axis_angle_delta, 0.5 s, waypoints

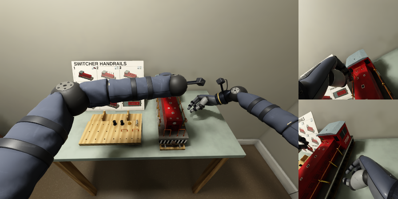R 615 -240 887, -30 75 -59, 95 14 -29, 4, tips 15 32 125, 16 60 125, 6 43 74, -10 40 66, -21 39 59. L 647 -97 1003, 40 1 -92, -91 -13 -39, 0, tips 15 -41 125, 16 -55 126, 7 -44 67, -10 -41 59, -21 -40 54. Base. Camera 135 -2 1374, 76 -2 -65, -2 -100 0

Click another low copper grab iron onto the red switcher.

right position: -0.1 0.0 0.0; gripper: 0.5; thumb: 0.0 0.0 -0.1; index: 0.0 0.0 0.0; middle: 0.0 0.0 -0.1; ring: 0.0 0.0 0.0; little: 0.0 0.0 0.0
left position: 2.0 -2.0 -1.8; rotation: 0.37 -0.49 -0.78 0.3; thumb: 0.1 -0.7 -0.2; index: 0.1 0.7 -0.2; middle: 0.0 0.0 0.0; ring: 0.0 0.0 0.0; little: 0.0 0.0 0.0
base: 0.0 0.0 0.0
